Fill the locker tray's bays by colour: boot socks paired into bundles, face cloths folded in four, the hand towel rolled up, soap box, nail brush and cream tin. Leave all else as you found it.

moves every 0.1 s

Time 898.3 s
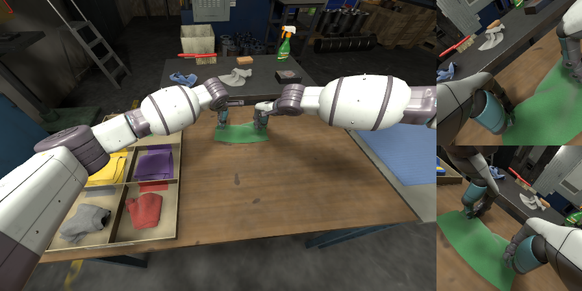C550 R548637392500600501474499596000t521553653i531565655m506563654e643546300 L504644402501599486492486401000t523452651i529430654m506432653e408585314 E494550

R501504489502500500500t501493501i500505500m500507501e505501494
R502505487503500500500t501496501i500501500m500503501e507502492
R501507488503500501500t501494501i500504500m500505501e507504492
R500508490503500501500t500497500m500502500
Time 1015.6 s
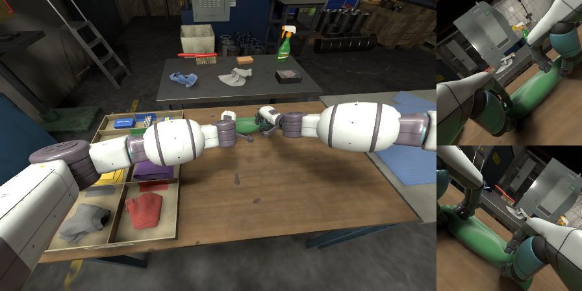C550 R553645403496594535475465590019t522538654i530578655m506578655e645555296 L511645395497593536491535407021t522459653i529413655m506422655e402592309 E494550

R502501502503500500500t499506499i499497499 L500501503503500500500t499496500m500507499
R502502501503500500500m500494499 L500500502503500500500t499495499m500502499
Rm500495500 Lt499494499
Rt500500499m500494500
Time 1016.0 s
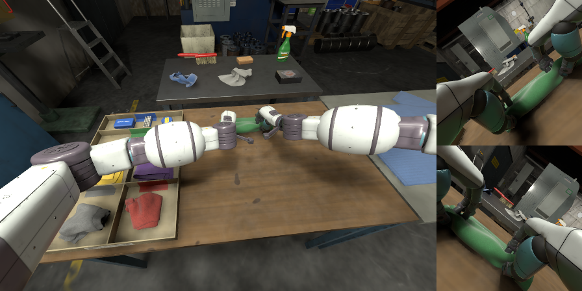C550 R554645404496592538474462589015t522540654i530578655m506574655e646557295 L511645396497592539491539408018t522457654i529413655m506424655e402593308 E494550

R501502501t500505499i500495499m500498499 Lt499495500
Rt501516496i500488497m500495497 L500501501t499495500
Rt502527491i500482494m500492495 Lt499494499
Rt503529489i499480492m500490495 Lt499493499
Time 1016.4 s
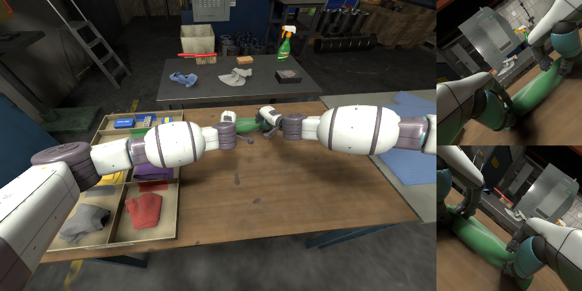C550 R554645404496592539474462589009t521544653i530575655m506573655e646557295 L511645396497592539491539408016t522454654i529412655m505422655e403593308 E494550

Ri499481493 Lt500490497i500507499m500505498
Lt501480492i500514497m501509496
Lt502470487i500520495m501514495
Rm501490496
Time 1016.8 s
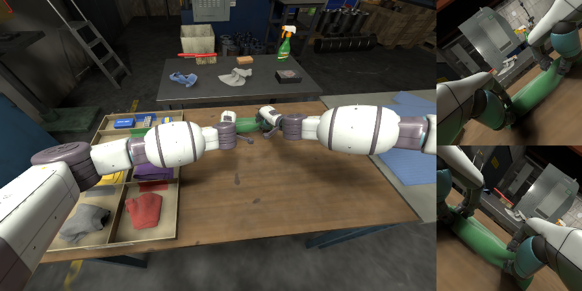C550 R554645404496592539474461589007t521546652i529574655m505573654e646557295 L511645396497592539491539408008t523449653i530419654m506422655e403593308 E494550

hold
hold
R502501503498501499500e498493505 L499499502498500500500
R502498505495501499500 L498496505495500500500
R501494508492500499500 L498492508492500499500e501486508
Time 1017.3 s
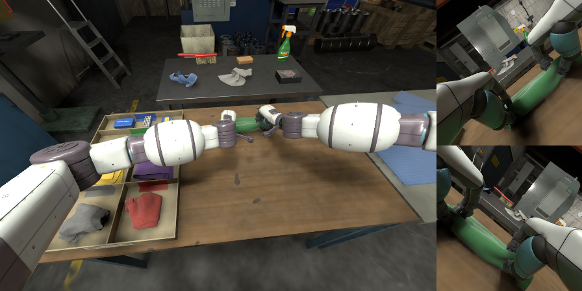C550 R554644404497593537475464590007t521546652i529574654m506572654e645554296 L511644396497593537491536407007t523449653i530420654m506423655e402592309 E494550

R501492510490500499500 L498489511489500499500
R500490511489500498500 L498488512488500499500
R500490510489500498500 L498488512489499499500
R499488510489500498500 L497488512489499499500
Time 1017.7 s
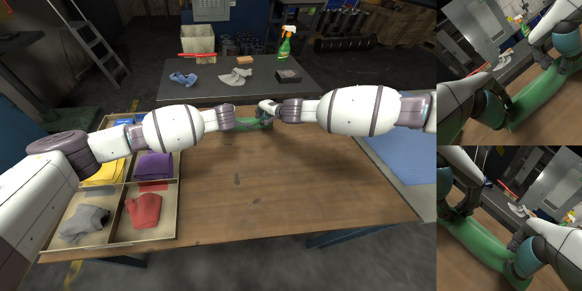C551 R553641407498597523474477594006t521546652i529573654m506572654e641545302 L510640400498597523491523403007t523449653i530421654m506424655e404585312 E494550

R500488510490501499500 L498488511490500499500
R500490508491501499500 L498490509492500499500
R501493505493500499500 L499493507494500499500
R501496503t503526490i500483493e494488505
